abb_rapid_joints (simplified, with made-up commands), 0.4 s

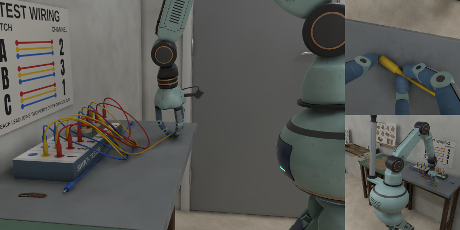R joints 16 34 119 -25 23 -61, 363 -168 19, -9 -19 -98, 36 91 -21, 27, tips 0 -45 147, 9 5 147, -9 4 147. Torso joints 278. Base. Camera 224 885 308, 13 -97 -22, -99 -14 0
MoveAbsJ [16.3,34.1,119.0,-25.1,23.2,-61.0], v10, fine, tool0;
g_MoveTo 26.9;
Set_thumb [0.0,-45.0,147.1];
Set_index [8.7,4.5,147.3];
Set_middle [-8.6,4.2,147.4];
Set_torso [277.8];
Set_base [0.0,0.0,0.0];

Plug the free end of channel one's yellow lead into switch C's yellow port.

MoveAbsJ [2.4,41.9,112.9,-54.0,48.2,-22.7], v300, fine, tool0;
g_MoveTo 24.4;
Set_index [8.0,4.4,146.7];
Set_middle [-7.4,4.0,147.0];
Set_base [0.1,0.0,0.0];
